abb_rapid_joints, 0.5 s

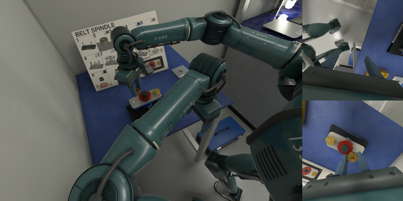R joints 101 10 -90 61 -81 97 -134, 554 -45 132, 0 0 -100, -8 100 0, 29. L joints 99 11 -82 113 -78 95 -20, 305 -26 118, 0 0 -100, 84 -55 0, 74. Torso joints 330. Base. Camera 259 245 545, 40 -50 -77, -85 -51 -11
T_ROB_R: MoveAbsJ [100.9,10.4,-90.4,61.2,-81.2,96.6,-133.6], vmax, fine, tool0;
T_ROB_R: g_MoveTo 28.5;
T_ROB_L: MoveAbsJ [98.9,11.0,-82.3,113.0,-78.0,95.2,-20.1], vmax, fine, tool0;
T_ROB_L: g_MoveTo 73.6;
Set_torso [329.6];
Set_base [0.0,0.0,0.0];

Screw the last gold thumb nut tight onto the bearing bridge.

T_ROB_R: MoveAbsJ [98.1,5.3,-90.6,54.1,-83.6,94.1,-156.6], vmax, fine, tool0;
T_ROB_R: g_MoveTo 1.3;
